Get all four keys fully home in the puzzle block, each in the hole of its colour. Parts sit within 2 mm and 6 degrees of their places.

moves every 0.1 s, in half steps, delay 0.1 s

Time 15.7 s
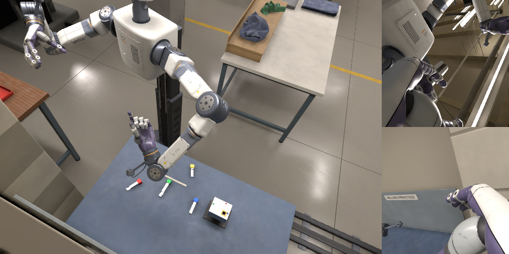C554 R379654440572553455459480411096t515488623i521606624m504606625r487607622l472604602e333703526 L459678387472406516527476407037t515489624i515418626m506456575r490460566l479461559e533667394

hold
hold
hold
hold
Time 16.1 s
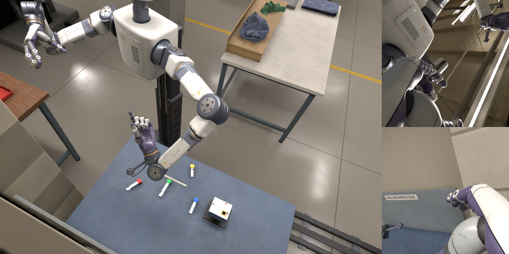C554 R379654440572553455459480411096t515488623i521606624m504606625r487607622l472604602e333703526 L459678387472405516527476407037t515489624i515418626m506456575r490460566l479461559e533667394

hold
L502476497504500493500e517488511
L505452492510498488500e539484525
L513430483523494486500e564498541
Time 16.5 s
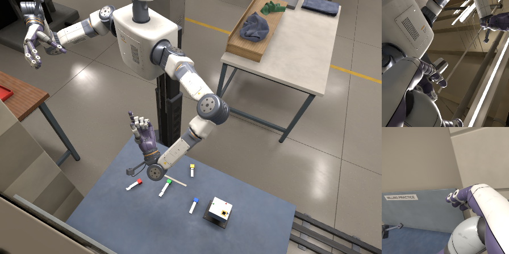C554 R379654440572553455459480411096t515488623i521606624m504606625r487607622l472604602e333703526 L459675386469406515527477406037t515489624i515418626m506456575r490460566l479461559e537665396

L521424478533494490500e580530553
L530428472539494499500
L538438470542496505500
L545452467543496511500
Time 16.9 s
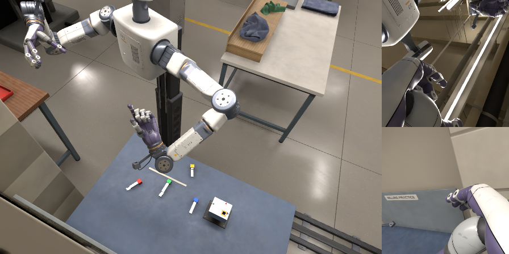C554 R379654441572553455459480411096t515488623i521606624m504606625r487607622l472604602e333703526 L463661381465407493530496405037t515489624i515418626m506456575r490460566l479461559e551674407

L548462469542498515500
L553474469540498519500
L558482473539498520500
L561492475538498522500e523550546
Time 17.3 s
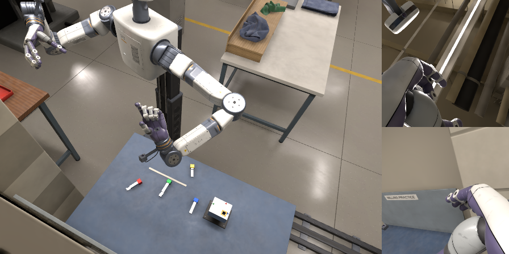C554 R379654440572553455459480411096t515488623i521606624m504606625r487607622l472604602e333703526 L473654374475409466530526408037t515489624i515418626m506456575r490460566l479461559e559689417

L563502476537498524500e520546546
L562512478538498526500e517542544
L562520480537500528500
L560528484535500527500
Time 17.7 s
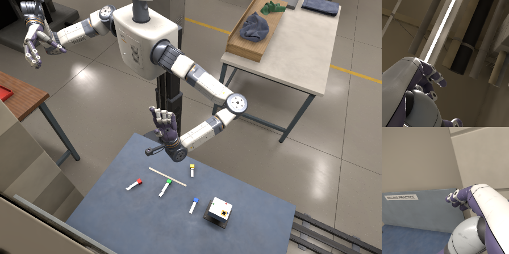C554 R379654440572553455459480411096t515488623i521606624m504606625r487607622l472604602e333703526 L486655368489418444524553418037t515489624i515418626m506456575r490460566l479461559e563698426

L559536485535498527500
L555546488535498527500e510538547
L551552490535498527500e508532543
L546560494535498527500e505532544
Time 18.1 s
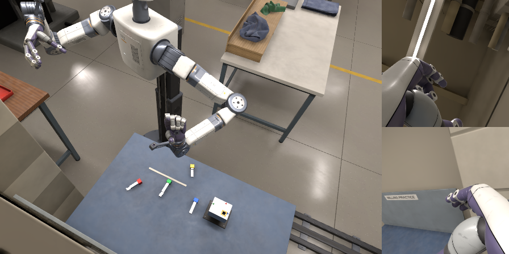C554 R379654440572553455459480411096t515488623i521606624m504606625r487607622l472604602e333703526 L498663365503433426513574434037t515489624i515418626m506456575r490460566l479461559e565706436

L543564496535498527500e503534544
L537570498535498527500e499534542
L533574500535500527500e498534541
L528580501535500527500e495534542
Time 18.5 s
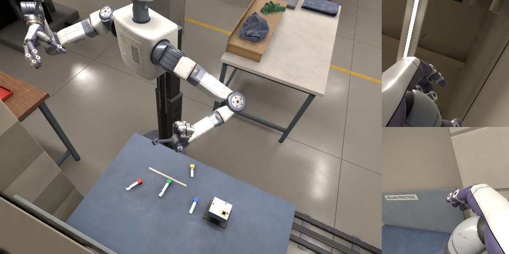C554 R379654440572553455459480411096t515488623i521606624m504606625r487607622l472604602e333703526 L507677363515454412498588453037t515489624i515418626m506456575r490460566l479461559e565712444

L524584503535500527500e493534541
L518584505535500527500e491532537
L513586506535502527500e489532536
L507588507535502527500e489530533
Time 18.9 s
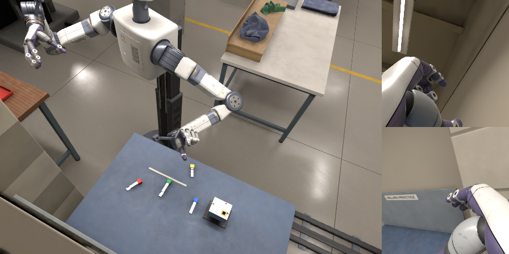C554 R379654440572553455459480411096t515488623i521606624m504606625r487607622l472604602e333703526 L512697364521482404479595478037t515489624i515418626m506456575r490460566l479461559e564719452

L504592509537502528500e489528533
L498592511535504527500e487528532
L495592511535504527500e484528533
L491594514534504529500e482528531
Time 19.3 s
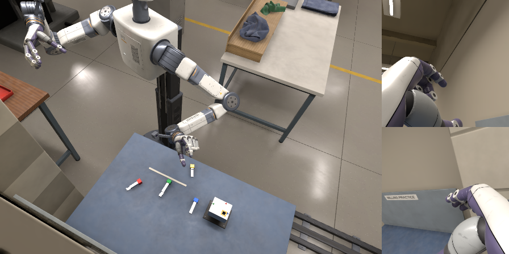C554 R379654440572553455459480411096t515488623i521606624m504606625r487607622l472604602e333703526 L512713365520506402463593498037t515489624i515418626m506456575r490460566l479461559e561724458

L489594514536504530500e483526530
L485594516534504529500e483526530
L484592518534504529500e485524528
L482594521533504530500e483522530
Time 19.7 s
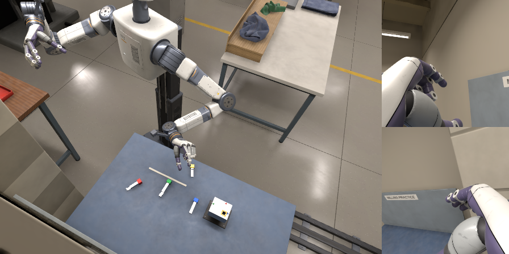C554 R379654440572553455459480411096t515488623i521606624m504606625r487607622l472604602e333703526 L509733368513531406446582519037t515489624i515418626m506456575r490460566l479461559e558729464

L480592520533504530500e485520528
L478592524533504530500e483518527
L477590525533502530500e484518525
L477588528532502532500
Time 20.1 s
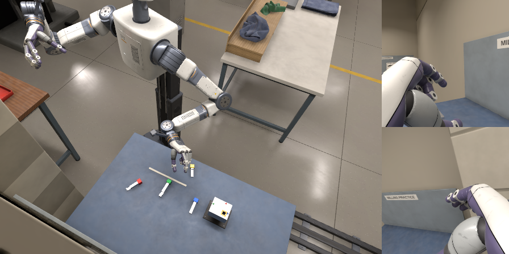C554 R379654440572553455459480411096t515488623i521606624m504606625r487607622l472604602e333703526 L504754374501555416430560538037t515489624i515418626m506456575r490460566l479461559e554733469

L477586528532500532500
L478584531531500534500
L478582531531498534500
L480582535529496533500
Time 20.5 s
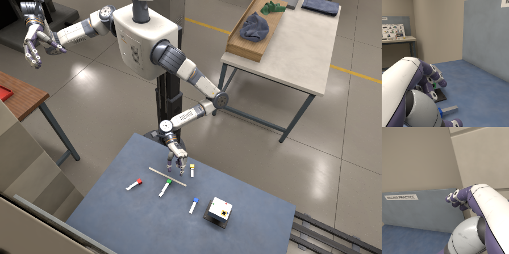C554 R379654440572553455459480411096t515488623i521606624m504606625r487607622l472604602e333703526 L499769379489568427420537547037t515489624i515418626m506456575r490460566l479461559e551736475

L481576533527496532500
L483568530526496531500
L489558524522494526500
L494546517518496521500
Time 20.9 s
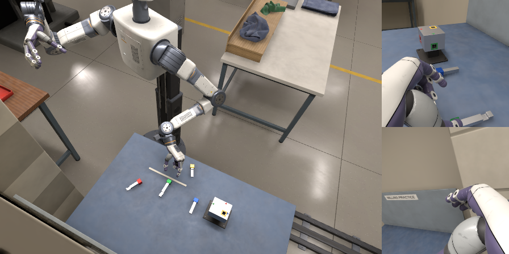C554 R379654440572553455459480411096t515488623i521606624m504606625r487607622l472604602e333703526 L495784386475576440414511549037t515489624i515418626m506456575r490460566l479461559e549738479

L495534508512498515500
L498520503
hold
hold
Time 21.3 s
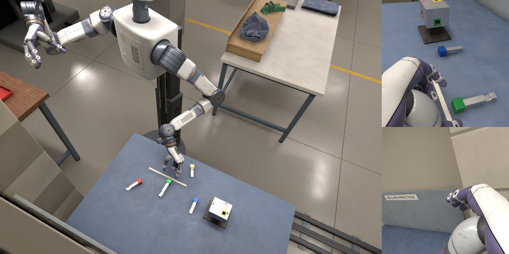C554 R379654440572553455459480411096t515488623i521606624m504606625r487607622l472604602e333703526 L494790388470578445412500548037t515489624i515418626m506456575r490460566l479461559e548738480

hold
L501512491t500494501i500505500
L504526483500498500500e495506482
L502536478t500495500i500505500e490510479
L500536478t500496500i500505500
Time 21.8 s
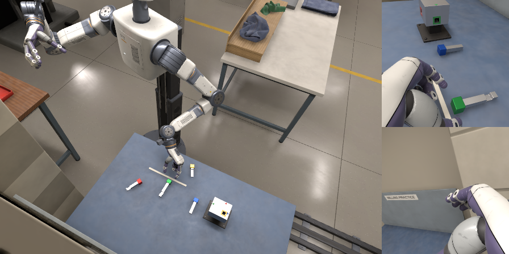C554 R379654440572553455459480411096t515488623i521606624m504606625r487607622l472604602e333703526 L495794385470578444412500547029t515484625i515422626m506456575r490460566l479461559e547739477

L496536481t500497500i500505500
L494534484t500496500i500505500
L494528487t500496500i500505500
L495522490t500495500i500505500
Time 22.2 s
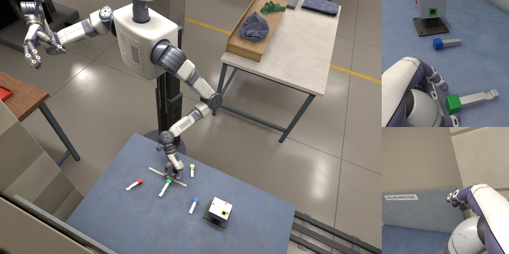C554 R379654440572553455459480411096t515488623i521606624m504606625r487607622l472604602e333703526 L494801382470578444412500547022t515479625i516428626m506456575r490460566l479461559e544742475

Lt500495500i500506500
Lt499495500i499506500
Lt500495500i500506500
Lt500495500i500506500
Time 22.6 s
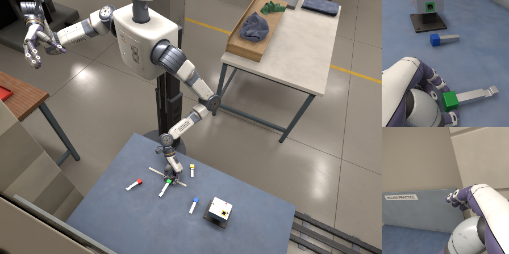C554 R379654440572553455459480411096t515488623i521606624m504606625r487607622l472604602e333703526 L493802381470578444412500547014t515474625i515434626m506456575r490460566l479461559e543743474

Lt500495500i501506500
L500502500t500492498i501508498m500500499
Lt502477492i504523491m500500497r500500498l500500498
Lt504464484i507535482r500500497
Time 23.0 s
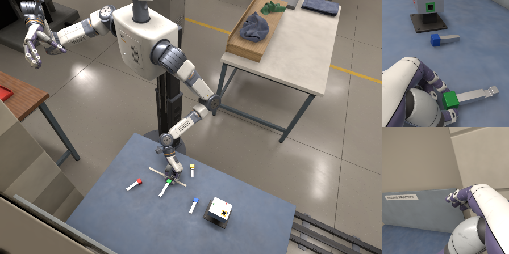C554 R379654440572553455459480411096t515488623i521606624m504606625r487607622l472604602e333703526 L493802381470578444412500547009t515471625i516438626m506456574r491460566l479461559e543743474

L500500500t505461481i507537479m500500497l501500497
L500496500t505460481i507539478m500500497r500500497
L500486500m500500497r500500497l501500498
L500470500m500500497l500500498
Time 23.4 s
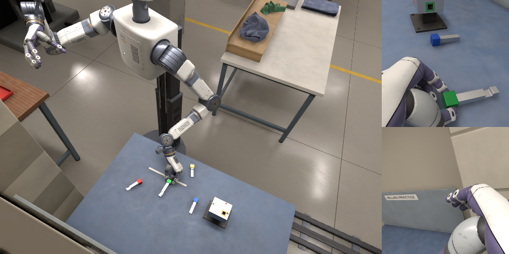C554 R379654440572553455459480411096t515488623i521606624m504606625r487607622l472604602e333703526 L493802381470578444412500547008t515470624i516438626m506456570r491460562l479461556e543743474

L500454500m500500497r499500497l500500498
L500442500
L500446500m500500497r500499497l500499498
L500456500
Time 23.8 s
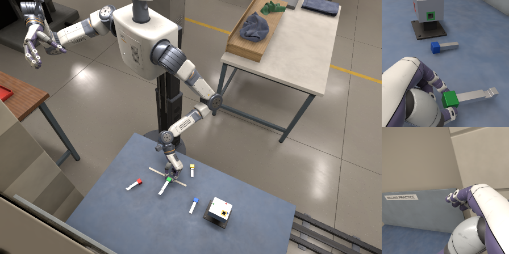C554 R379654440572553455459480411096t515488623i521606624m504606625r487607622l472604602e333703526 L493792381470578444412500547008t515470624i516438626m506456567r490460559l479460553e546740474

L500476500m500500497r500499498l500499498
hold
hold
Lm500499499r500499499l500499499
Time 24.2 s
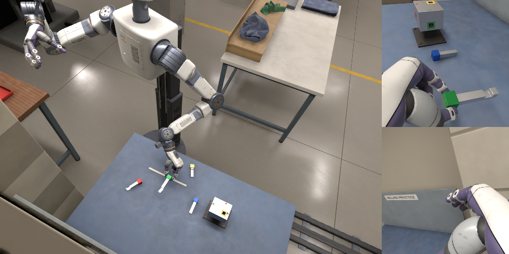C554 R379654440572553455459480411096t515488623i521606624m504606625r487607622l472604602e333703526 L493789381470578444412500547008t515470624i516438626m506455563r490459556l478458551e547740474

hold
Lm500499499l502503503
Ll502503503
hold
Ll501501501
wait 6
L509504496494502506500
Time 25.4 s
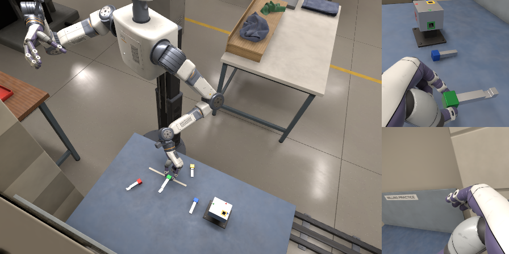C554 R379654440572553455459480411096t515488623i521606624m504606625r487607622l472604602e333703526 L493789381470578444412500547009t515470624i516438626m506455563r490458557l480462554e547740474

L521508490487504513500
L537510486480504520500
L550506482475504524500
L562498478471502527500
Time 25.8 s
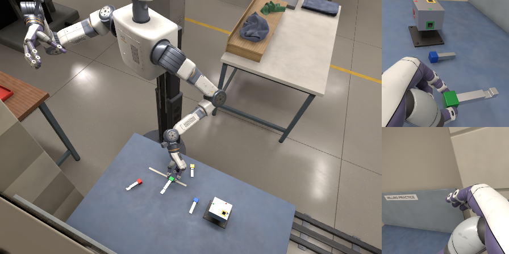C554 R379654440572553455459480411096t515488623i521606624m504606625r487607622l472604602e333703526 L499790378460567437413496550009t515470624i516438626m506455563r490458557l480462554e551736479

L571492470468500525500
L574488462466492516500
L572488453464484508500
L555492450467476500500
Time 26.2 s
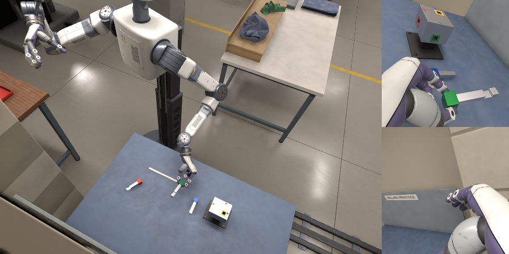C554 R379654440572553455459480411096t515488623i521606624m504606625r487607622l472604602e333703526 L513787370456546423412496547009t515470624i516438626m506455563r490458557l480462554e549736486

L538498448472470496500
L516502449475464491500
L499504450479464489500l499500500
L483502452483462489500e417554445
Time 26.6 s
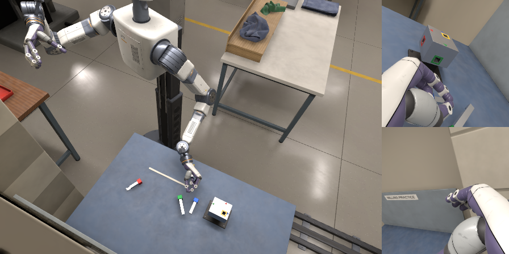C554 R379654440572553455459480411096t515488623i521606624m504606625r487607622l472604602e333703526 L518787360476532409404507528000t514459621i518451621m506455563r490458557l479462554e534748482

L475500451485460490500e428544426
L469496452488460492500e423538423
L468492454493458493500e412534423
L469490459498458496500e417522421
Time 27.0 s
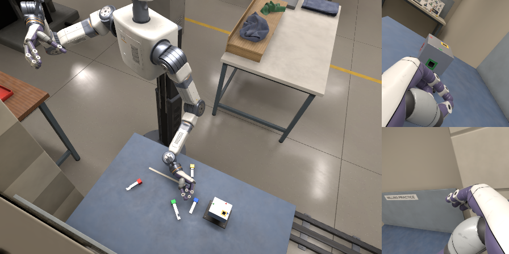C554 R379654440572553455459480411096t515488623i521606624m504606625r487607622l472604602e333703526 L514786350503525403401514500000t514459621i518451621m506455563r490458556l478462554e519755468

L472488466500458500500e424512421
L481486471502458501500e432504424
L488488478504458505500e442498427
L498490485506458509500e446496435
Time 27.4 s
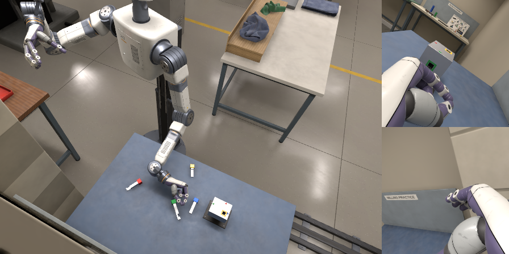C554 R379654440572553455459480411096t515488623i521606624m504606625r487607622l472604602e333703526 L511783345530526408405514473000t514459621i518451621m506455563r490458556l478462554e505757453

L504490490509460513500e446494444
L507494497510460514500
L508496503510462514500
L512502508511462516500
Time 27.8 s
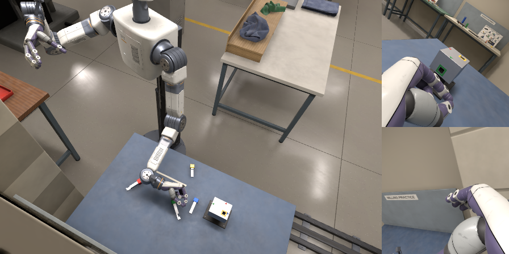C554 R379654440572553455459480411096t515488623i521606624m504606625r487607622l472604602e333703526 L513782344551534421415508449000t514459621i518451621m506455563r490458556l478462554e495755443

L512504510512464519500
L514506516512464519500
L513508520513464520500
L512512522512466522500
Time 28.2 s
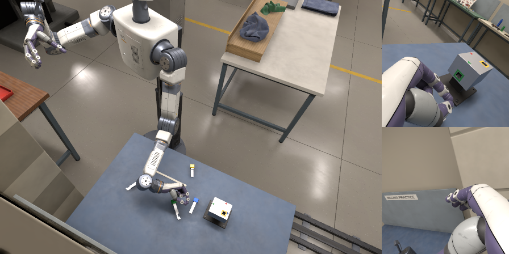C554 R379654440572553455459480411096t515488623i521606624m504606625r487607622l472604602e333703526 L516784348563547438429503430000t514459621i518451621m506455563r490458556l478462554e488753437

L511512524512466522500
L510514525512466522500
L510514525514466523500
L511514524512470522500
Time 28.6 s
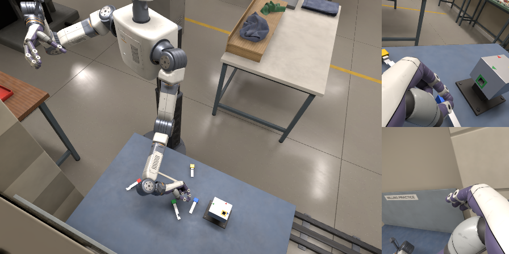C554 R379654440572553455459480411096t515488623i521606624m504606625r487607622l472604602e333703526 L518788354566564460448500414000t514459621i518451621m506455563r490458556l478462554e483750432

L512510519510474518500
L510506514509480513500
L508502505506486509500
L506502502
